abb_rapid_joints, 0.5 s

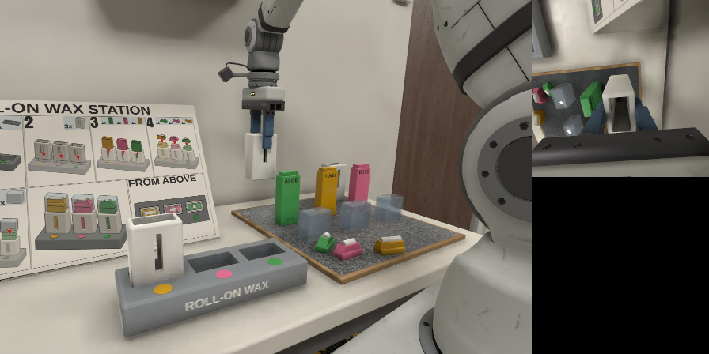R joints 15 28 92 0 59 -98, 603 -144 186, 0 0 -100, 99 -12 0, 40. Torso joints 480. Camera 27 303 261, 76 -61 -21, -62 -78 3
MoveAbsJ [14.8,28.2,92.2,-0.1,59.3,-97.8], vmax, fine, tool0;
g_MoveTo 39.7;
Set_torso [479.6];

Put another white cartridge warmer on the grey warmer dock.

MoveAbsJ [7.5,19.1,105.3,0.0,55.8,-89.7], vmax, fine, tool0;
g_MoveTo 29.8;
